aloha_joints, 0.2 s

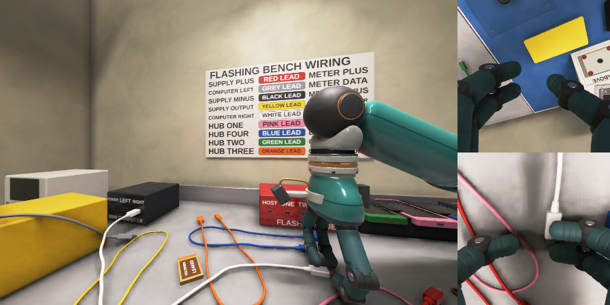R joints 40 65 -13 143 77 -112 99, 317 -263 11, 0 0 -100, 85 -52 0, 25, tips 0 -21 129, 12 21 130, -12 21 131. L joints 102 129 -58 128 -68 91 144, 336 436 235, 19 9 -98, -45 90 0, 24, tips 0 21 146, 12 -20 147, -12 -20 147. Torso joints 408. Base. Head -25 0. Camera 181 -38 189, 91 -42 0, -42 -91 0
[1.782, 2.256, -1.011, 2.226, -1.191, 1.583, 2.517, 0.19, 0.000, 0.021, 0.146, 0.012, -0.020, 0.147, -0.012, -0.020, 0.147, 0.699, 1.139, -0.223, 2.492, 1.347, -1.950, 1.732, 0.20, 0.000, -0.021, 0.129, 0.012, 0.021, 0.130, -0.012, 0.021, 0.131, 0.408, 0.000, 0.000, 0.000, -0.435, 0.000]

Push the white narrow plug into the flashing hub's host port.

[1.783, 2.256, -1.010, 2.226, -1.191, 1.584, 2.517, 0.19, 0.000, 0.021, 0.146, 0.012, -0.019, 0.147, -0.012, -0.020, 0.147, 0.707, 1.172, -0.245, 2.479, 1.353, -1.909, 1.724, 0.20, 0.000, -0.022, 0.130, 0.012, 0.021, 0.131, -0.012, 0.021, 0.131, 0.407, 0.000, 0.000, 0.000, -0.435, 0.000]
